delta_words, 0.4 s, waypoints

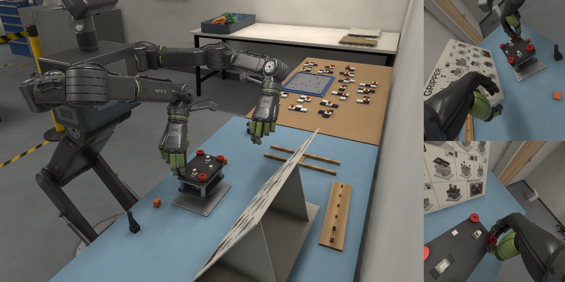R -101 543 788, 1 100 -1, -17 -1 -99, 17, tips 15 30 124, 24 62 126, 6 63 126, -10 42 57, -22 41 52. L 146 511 915, 0 100 0, 40 0 92, 29, tips 15 -25 124, 23 -69 125, 7 -70 126, -10 -40 66, -22 -39 60. Base. Camera 673, -1 50 87, 100 2 0

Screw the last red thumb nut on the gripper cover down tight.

R left 1 away 2 tipaway 0 open 6t500496500i500504500m500504500r500500499l500500501 L right 0 close 1t500500500i500500500m500499500r500500499l500500500 B500500500
